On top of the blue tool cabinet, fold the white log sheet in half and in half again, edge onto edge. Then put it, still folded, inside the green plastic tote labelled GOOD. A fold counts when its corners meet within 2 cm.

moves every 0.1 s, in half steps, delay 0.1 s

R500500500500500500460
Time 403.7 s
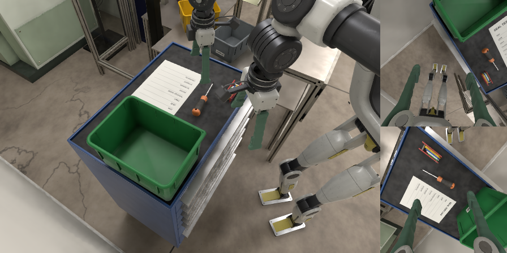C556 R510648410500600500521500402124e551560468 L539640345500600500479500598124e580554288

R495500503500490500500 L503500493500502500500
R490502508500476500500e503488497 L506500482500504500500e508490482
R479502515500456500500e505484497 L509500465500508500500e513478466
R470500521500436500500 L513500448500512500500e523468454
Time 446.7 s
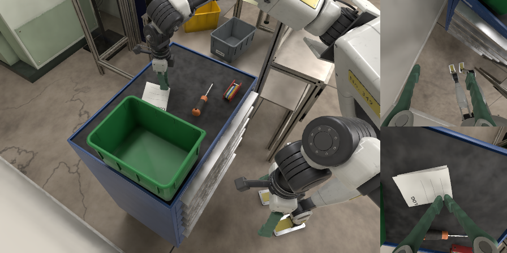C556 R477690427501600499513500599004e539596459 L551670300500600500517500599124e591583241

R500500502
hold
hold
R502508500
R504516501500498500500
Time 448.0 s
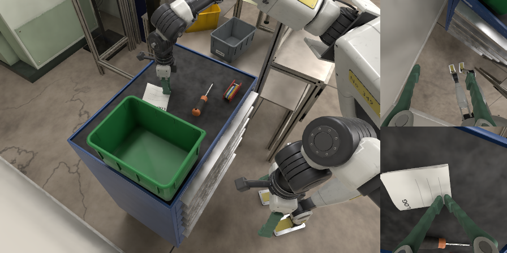C556 R478698427500600499510501599004e539599463 L551670299500600500517500599124e591583241

R499504486
R499506484500500498530
R499508484
R499508486500500500524
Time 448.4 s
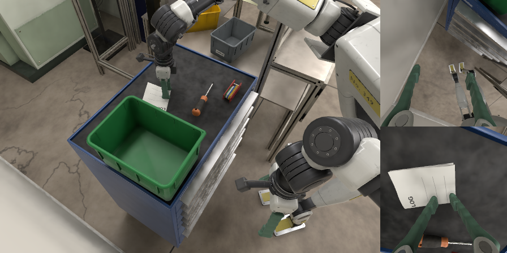C556 R478697424500600499509501600038e539599461 L552670299500600500517500599124e591583241

R499508484
R498508482500500500525
R496510482
R496510482500500500525
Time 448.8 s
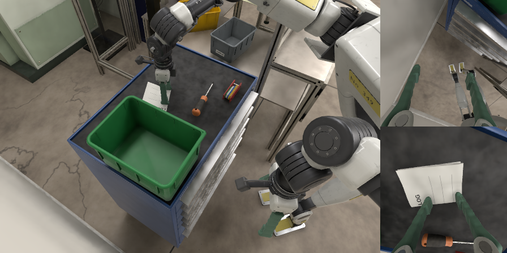C556 R478697421500600499509501600069e538599458 L552670300500600500517500599124e591583241

R498510482
R498510482498500500524
R497510484
R497510484498500500518
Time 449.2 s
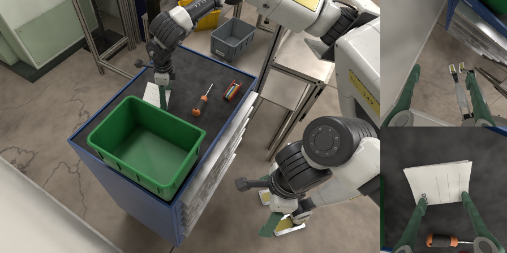C556 R478697417500600500509500600102e537599455 L552670299500600500517500599124e591583241

R499510484
R497510486
hold
R499506496498500498500
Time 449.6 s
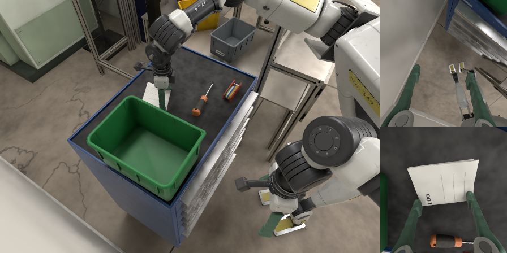C556 R477698414499600500510500600121e536600452 L552670300500600500517500599124e591583241

R500496498
R500484498498500500490
R500468500498500500490
R498458502500500500490
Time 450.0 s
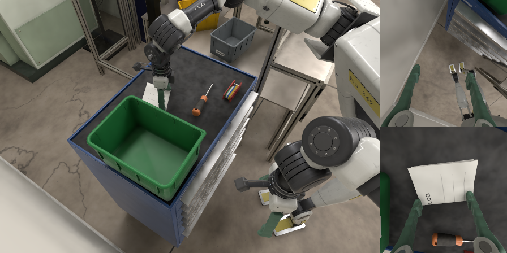C556 R477696413500600500509500600119e537599451 L551670300500600500517500599124e591583241

R488462503502500500495
R482476504
R486490503
R492496502
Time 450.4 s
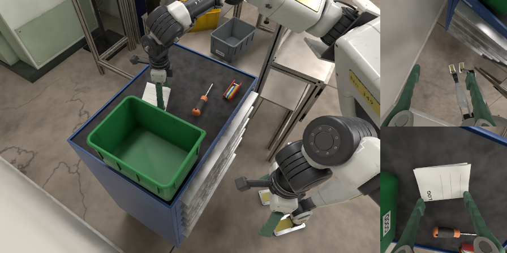C556 R475689414500600500509500600106e537596449 L552670300500600500517500599124e591583241

hold
hold
R500498502500510500460
R497496505500520500500
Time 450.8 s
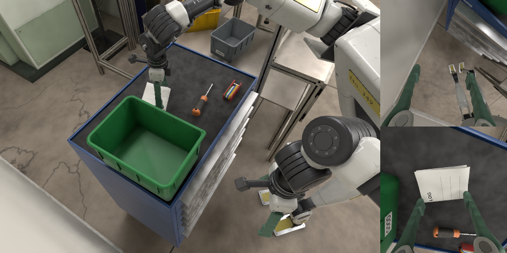C556 R474689414500600500509500600106e537596448 L551670300500600500517500599124e591583241

R496494509500528500500e504496507
R496492511500534500500e505488503
R499490513500538500500e505488505
R496490511500540500500
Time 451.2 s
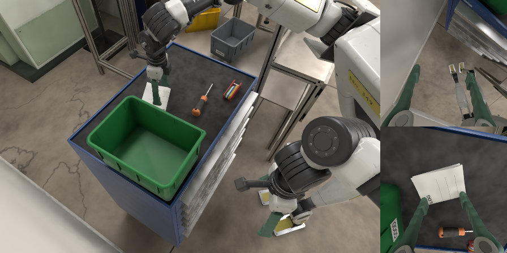C556 R474688416500600500528500596080e537595448 L551670300500600500517500599124e591583241

R496496511500540500500
R494498511500540500500e500500502
R495498513500540500500e502494502
R495498513500540500500e501500504
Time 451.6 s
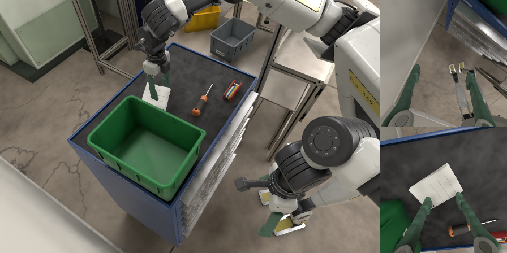C556 R473686418500600500555500583066e538595449 L551670300500600500517500599124e591583241

R497500513500540500500e499504504
R497504513500538500500
R495502513500538500500e500500502
R495502513500540500500e500500502
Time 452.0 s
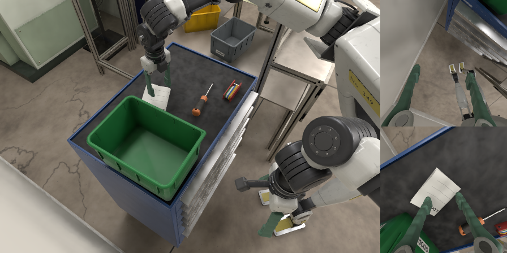C556 R472686421500600500577500564066e538595450 L551670300500600500517500599124e591583241

R494500511500540500500e500500500
R496500511500540500500e499506504
R497502513500540500500
R495502513500538500500e499506506
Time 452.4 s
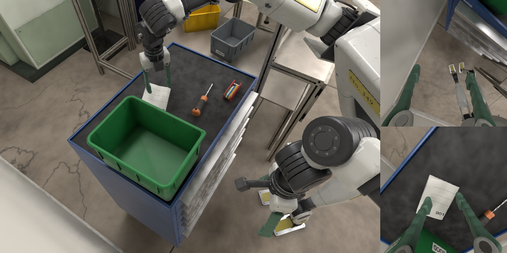C556 R471686423500600500592500538066e538595450 L551670300500600500517500599124e591583241

R495502513500538500500e500498500
R495500513500540500500e501500504
R495500513500540500500e498506502
R495502513500538500500e499508506
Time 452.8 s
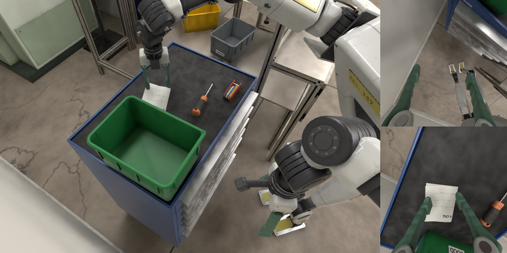C556 R470687426500600500600500510066e537596451 L551670300500600500517500599124e591583241

R496510509500532500500
R497518507500524500500
R499528504500512500500
R500536502500504500500
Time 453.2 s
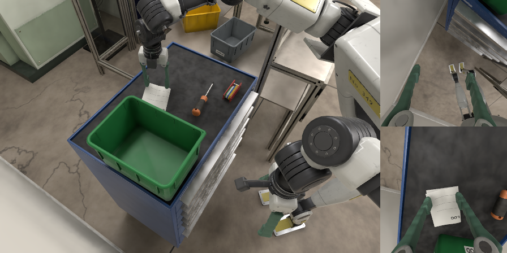C556 R469688428500600500599500486066e537599452 L551670300500600500517500599124e591584241

R500538500
R500534500
R500524500
R500516500
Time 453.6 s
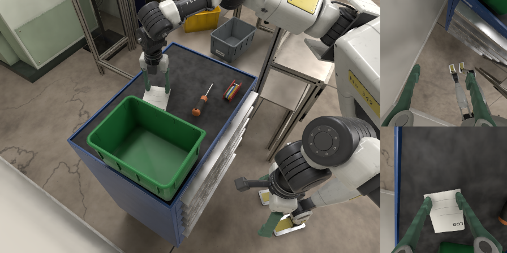C556 R469696429500600500599500484066e536603453 L551670300500600500517500599124e591584241

hold
hold
R500508500500500500490
R500508500500500500490
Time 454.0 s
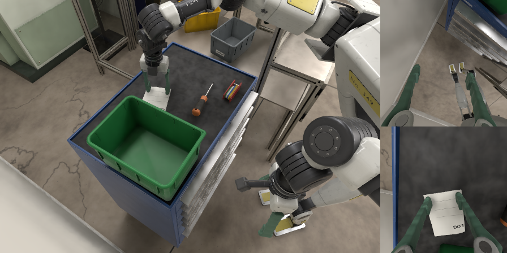C556 R469697429500600499599500484065e536604453 L552670299500600500517500599124e591583241

R500508500500500500490
R498508500500500502490
hold
hold
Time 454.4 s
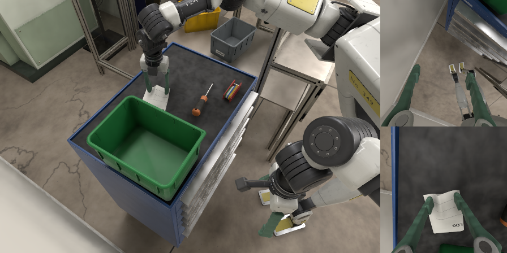C556 R469697428500600499599500484056e536604453 L552670299500600500517500599124e591584241

R498508500500500500497
hold
hold
hold
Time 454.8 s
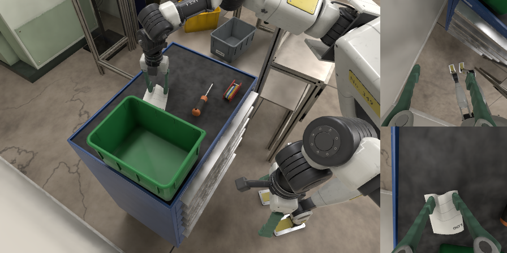C556 R469697428500600499599500484047e536604453 L552670300500600500517500599124e591584241

hold
hold
R498502500500500500500
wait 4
R500500500
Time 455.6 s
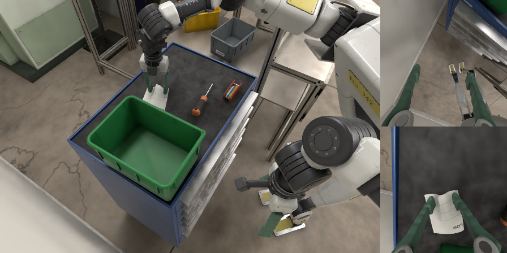C556 R469697428500600499599500484047e536604453 L552670300500600500517500599124e591584241

hold
hold
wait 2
R500500500500500500519
hold
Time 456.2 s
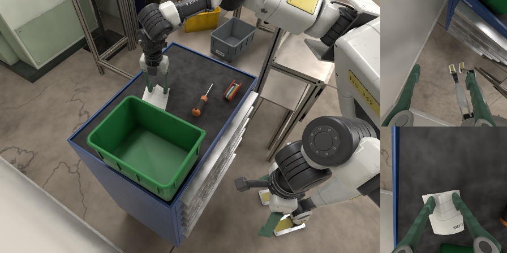C556 R469697428500600499599500484047e536603454 L551670300500600500517500599124e591583241

hold
R500502500
hold
hold
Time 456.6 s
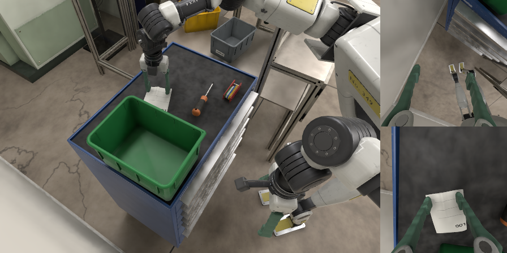C556 R469697429500600499599500484066e536603454 L551670300500600500517500599124e591583241

hold
R500494500
R500486500
R500472500
R500460500500498500506
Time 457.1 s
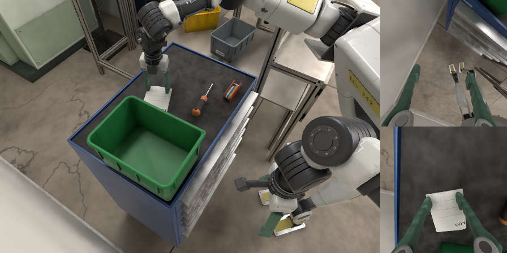C556 R469695429500600499599500484066e536603453 L551670300500600500517500599124e591584241

R499458494500488502500e505470487
R497468488500474500514e506470480
R499482486500464500500e502482479
R499494486502460500509e501492485
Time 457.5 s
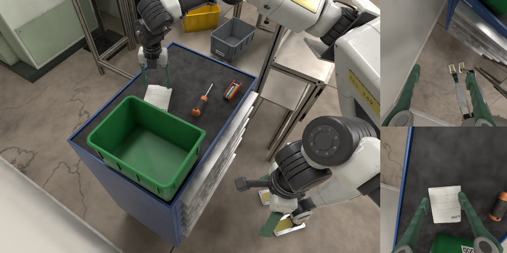C556 R469687427500600499600500497080e537597451 L552670300500600500517500599124e591583241

R501498487500460500500e502490491
R502500489500462500509
R502498489500462500500
R504500489500460500509
